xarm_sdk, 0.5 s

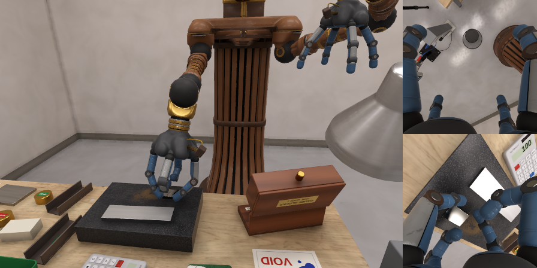R 1023 -206 84, 34 -14 -93, -1 -99 14, 26, tips 0 -23 177, 34 0 132, 0 23 179, -34 0 132. L 702 290 396, 0 0 -100, 0 -100 0, 195, tips 0 110 179, 110 0 179, 0 -110 179, -110 0 179. Camera 1555 -28 484, -92 -14 -37, -14 99 -3
right.set_servo_cartesian([1022.9, -205.6, 84.0, 171.3, -19.5, 2.4])
right.set_gripper_position(111)
right.move_thumb(0.0, -22.6, 177.2)
right.move_index(34.3, 0.3, 131.8)
right.move_middle(-0.1, 22.5, 178.9)
right.move_ring(-34.0, 0.0, 131.8)
left.set_servo_cartesian([701.8, 290.2, 396.1, 179.9, 0.2, 0.0])
left.set_gripper_position(850)
left.move_thumb(0.0, 109.8, 178.8)
left.move_index(109.8, 0.0, 178.8)
left.move_middle(0.0, -109.9, 178.8)
left.move_ring(-109.8, 0.0, 178.8)

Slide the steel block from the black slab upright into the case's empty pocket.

right.set_servo_cartesian([1013.9, -203.0, 69.5, 171.4, -18.5, 5.9])
right.set_gripper_position(102)
right.move_thumb(0.0, -19.5, 174.5)
right.move_index(33.9, 0.3, 132.0)
right.move_middle(-0.1, 21.9, 178.3)
right.move_ring(-33.9, 0.4, 132.0)
left.set_servo_cartesian([701.8, 290.4, 396.1, 180.0, 0.1, 0.0])
